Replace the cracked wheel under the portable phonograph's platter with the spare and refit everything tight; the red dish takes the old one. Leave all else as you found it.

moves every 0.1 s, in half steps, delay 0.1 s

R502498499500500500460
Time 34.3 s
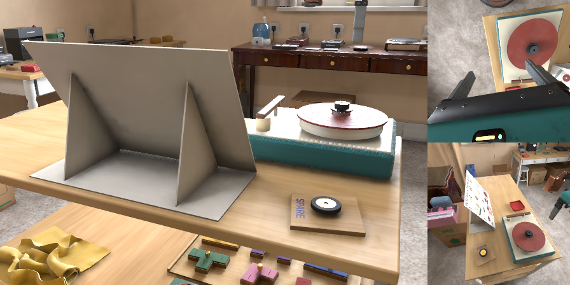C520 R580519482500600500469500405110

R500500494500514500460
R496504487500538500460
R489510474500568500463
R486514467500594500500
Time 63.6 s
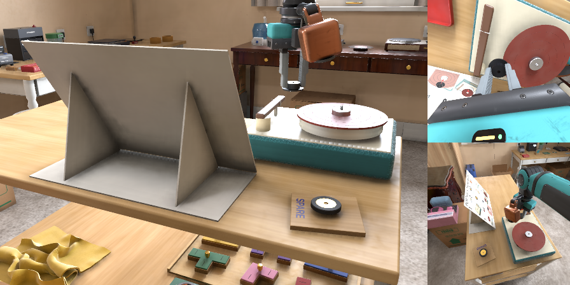C520 R538541460501600500600499501028

R381522528500624502500
R382534528501622502500
R387546526501618502500
R394564524500610503500
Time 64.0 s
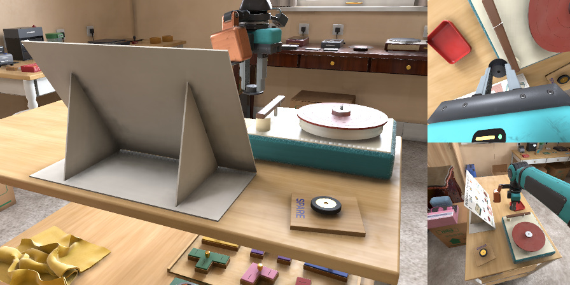C520 R514546466501600500567499426028

R405580523500598503500
R425596519501580503500
R442604516501562503500
R465602509502540502500
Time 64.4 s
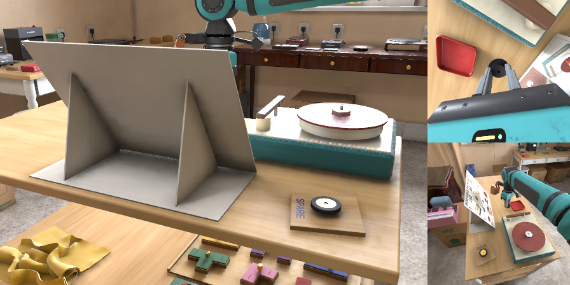C520 R499558469501600500521500402028

R483588506502522502500
R496562502
R500540500
R500520500
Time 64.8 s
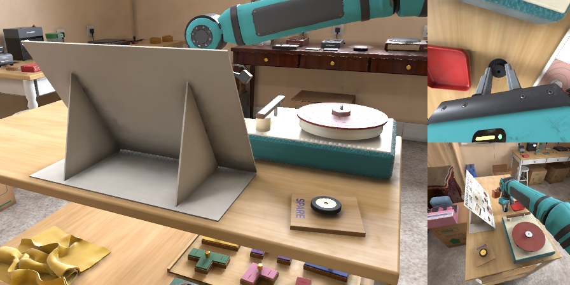C520 R494574471500600501503501400028

R502512500
hold
R502502500500500500517
hold
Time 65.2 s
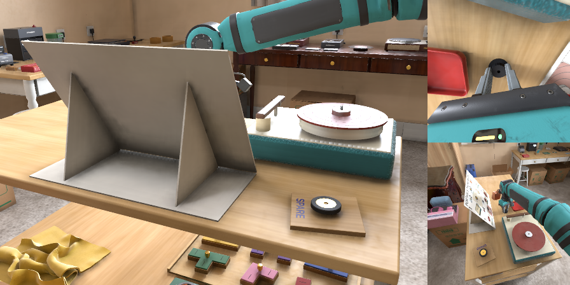C520 R494578471500600501503501400028

hold
R502496500
hold
hold
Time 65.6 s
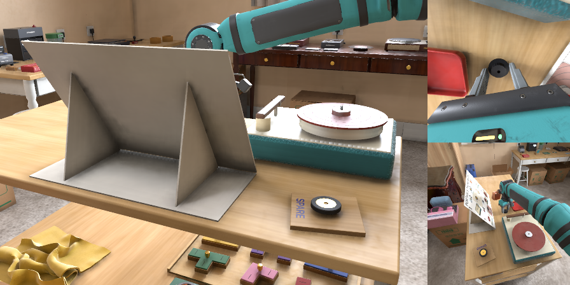C520 R494578471500600501503501400045

hold
R502492500
R502484500
R502476500
R502468500500500500510
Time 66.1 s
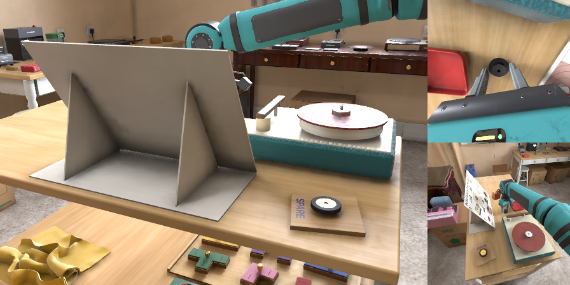C520 R494576471500600501503501400045

R506448498500498500500
R514426496500494500500
R532404493500488500500
R553396488500480500500
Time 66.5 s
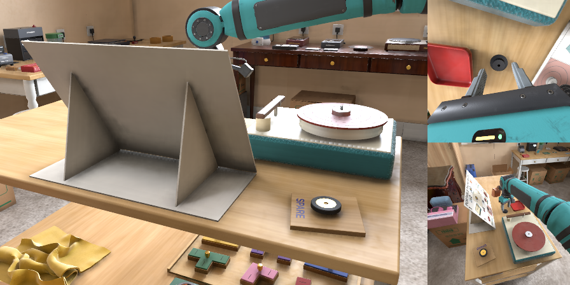C520 R495567470500600501505501400055

R575400482500470500500
R592412478500462500500
R604430476500456500500
R613444474498454500500
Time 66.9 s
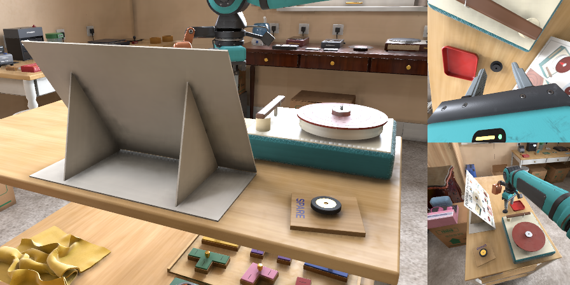C520 R508551467499600501523501403055

R620458473499452498500
R623466471499450497500
R624474471501450498500
R625482469500450500500
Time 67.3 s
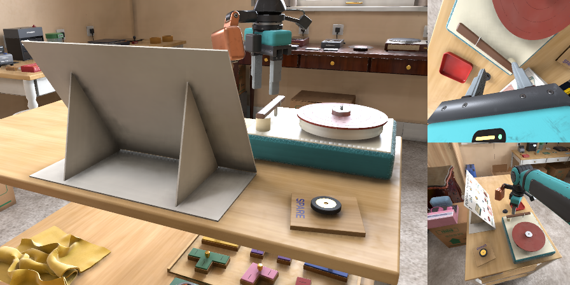C520 R528544463500600500550500414055

R626490469500448500500
R627498470500448500500
R623504472501450498500
R615512473500454497500
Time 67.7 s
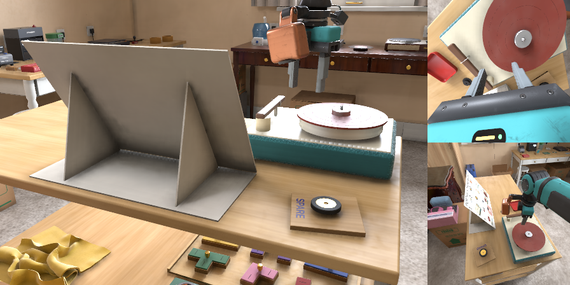C520 R550543458499600501575501434055

R593518478499462498500
R567522484499472498500
R537516491
hold
